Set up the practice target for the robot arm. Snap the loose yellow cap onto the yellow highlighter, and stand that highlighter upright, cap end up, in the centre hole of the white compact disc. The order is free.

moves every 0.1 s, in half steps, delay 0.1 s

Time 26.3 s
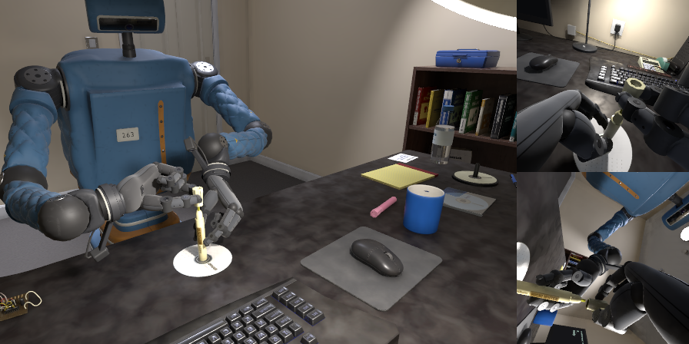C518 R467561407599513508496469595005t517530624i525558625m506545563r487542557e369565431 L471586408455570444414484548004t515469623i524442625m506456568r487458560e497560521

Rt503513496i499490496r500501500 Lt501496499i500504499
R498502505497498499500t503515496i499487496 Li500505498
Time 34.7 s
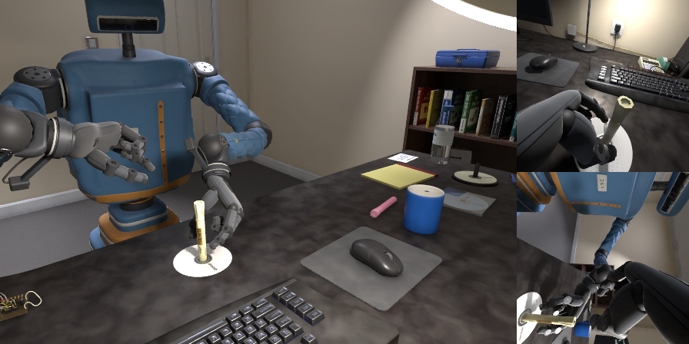C518 R445548406582557507507478597018t517522623i526571625m506544575r487540567e351550420 L471586408455570444414484548024t516482623i526426625m506456574r487460566e497560522

L525474533
L540456552e546486539
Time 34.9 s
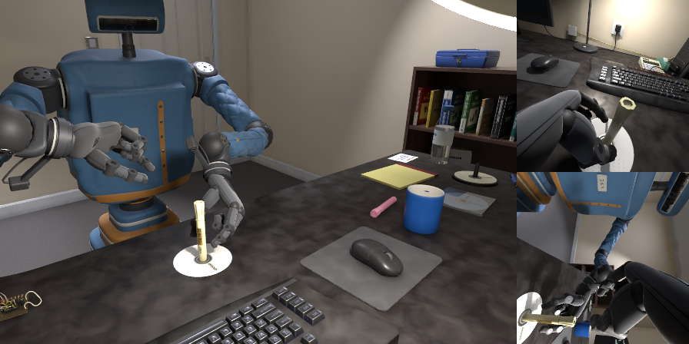C518 R445548406582557507507478597018t517522623i526571625m506544575r487540567e351550420 L473584410455570444414484548024t516482623i526426625m506456575r487460566e500560524

L551442561e554476548
L551432561e550472548
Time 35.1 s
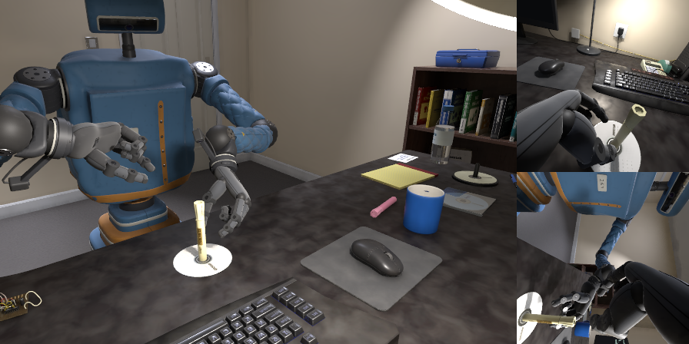C518 R445548406582557507507478597018t517522623i526571625m506544575r487540567e351550420 L480577418456570444414484548024t516482623i526426625m506456575r487460567e506557530

L546428560e546470545
L545426557e543468542
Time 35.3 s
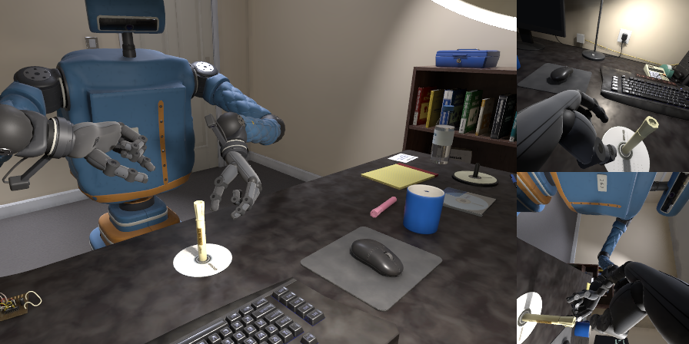C518 R445548406582557507507478597018t517522623i526571625m506544575r487540567e351550420 L484572423456570444414484548024t516482623i526426625m506456575r487460567e511554535

L541434550
L530446539
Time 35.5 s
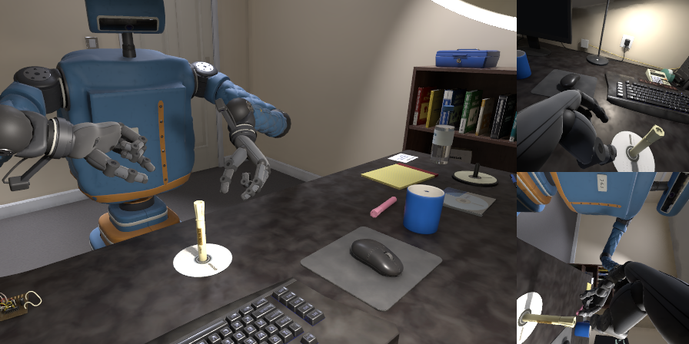C518 R445548406581558507507478597018t517522623i526571625m506544575r487540567e351550420 L489564429456570444414484548024t516482623i526426625m506456575r487460567e515551540

L518466525
L507484510
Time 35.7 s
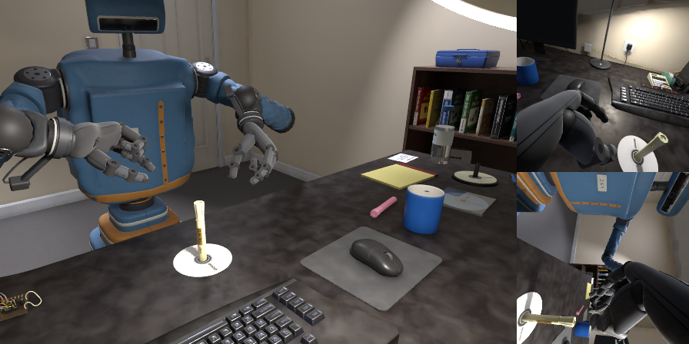C518 R445548406582558507507478597018t517522623i526571625m506544575r487540567e351550420 L492559433455570444414484548024t516482623i526426625m506456575r487460567e517549542

L501494502
hold
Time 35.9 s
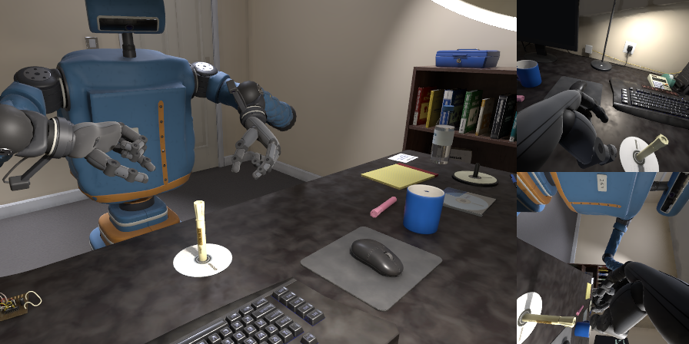C518 R445548406582558507507478597018t517522623i526571625m506544575r487540567e351550420 L492558433455570444414484548024t516482623i526426625m506456575r487460567e517549542

hold
hold
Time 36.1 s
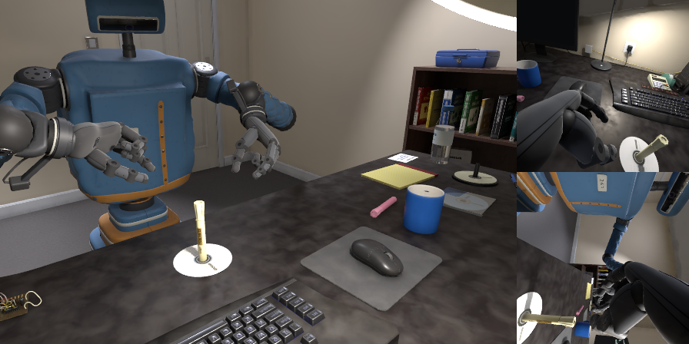C518 R445548406581558507507478597018t517522623i526571625m506544575r487540567e351550420 L492558433455570444414484548024t516482623i526426625m506456575r487460567e517549542

hold
R499498503
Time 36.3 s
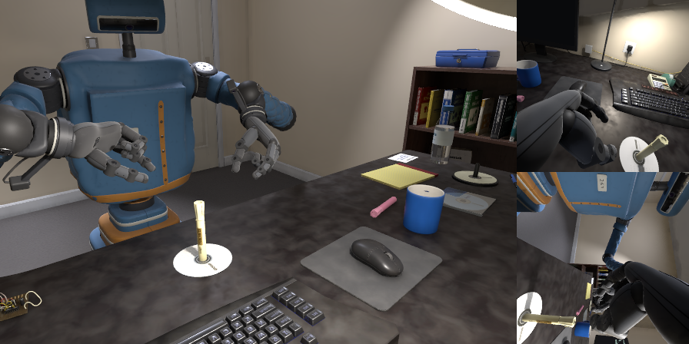C518 R445548406582558507507478597018t517522623i526571625m506544575r487540567e351550420 L492558433455570444414484548024t516482623i526426625m506456575r487460567e517549542

hold
hold
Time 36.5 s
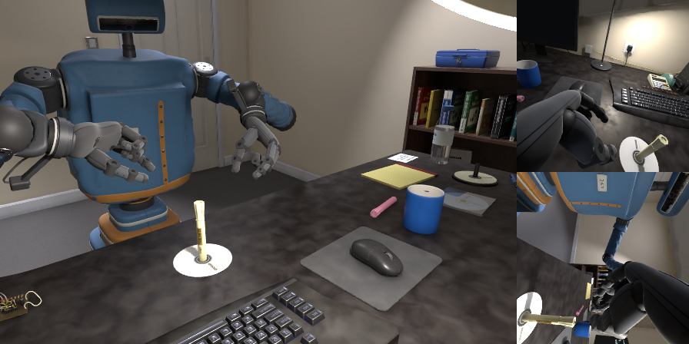C518 R445548406582558507507478597018t517522623i526571625m506544575r487540567e351550420 L492558433455570444414484548024t516482623i526426625m506456575r487460567e517549542

hold
hold
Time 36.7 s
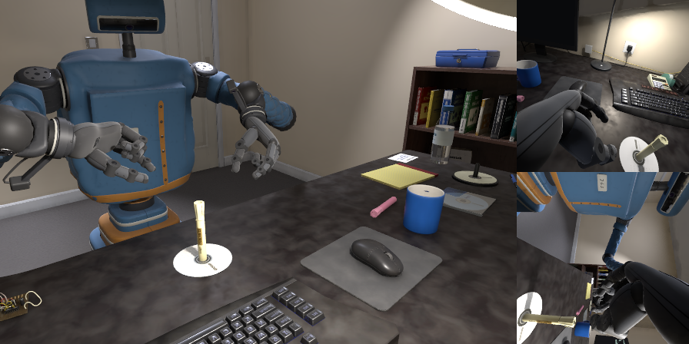C518 R445548406582558507507478597018t517522623i526571625m506544575r487540567e351550420 L492558433455570444414484548024t516482623i526426625m506456575r487460567e517549542

done
